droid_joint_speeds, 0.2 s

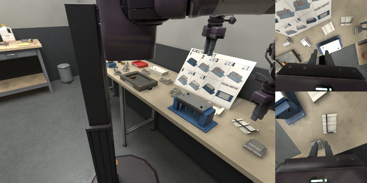R joints 94 26 -125 72 -59 13 -138, 566 -201 122, 0 1 -100, 99 12 0, 22. L joints 122 22 -114 105 -71 25 -11, 454 70 328, 0 0 -100, -2 -100 0, 26. Torso joints 916. Base. Camera -7 -592 510, 13 86 -49, 99 -15 1

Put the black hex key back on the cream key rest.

[0.18, 0.30, -0.03, 0.27, -0.07, -0.01, -0.09, 0.80, 0.00, 0.00, 0.00, 0.00, 0.00, 0.00, 0.00, 0.77, 0.000, 0.000, 0.000, 0.00]
